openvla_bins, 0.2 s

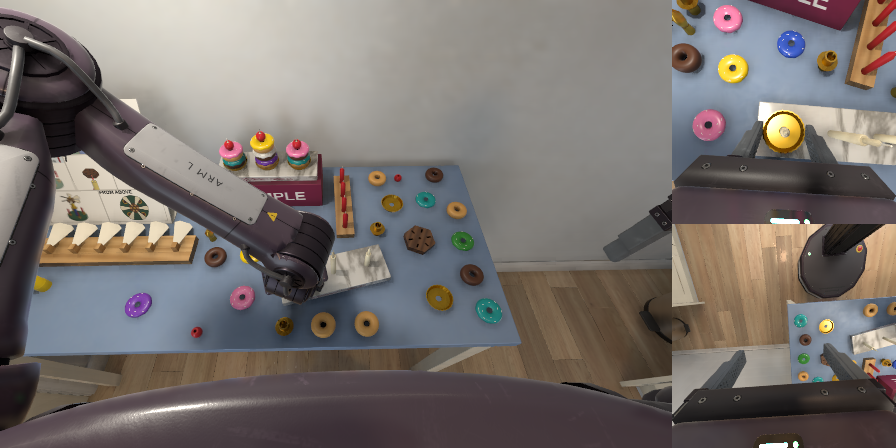R 401 30 350, 0 56 83, -100 3 -2, 110. L -83 107 620, -10 16 98, 97 -21 13, 58. Base. Head -2 56. Camera 633, 0 -56 -83

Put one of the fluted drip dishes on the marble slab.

128 128 128 128 128 128 255 128 130 132 128 128 128 128 128 128 128 128 128
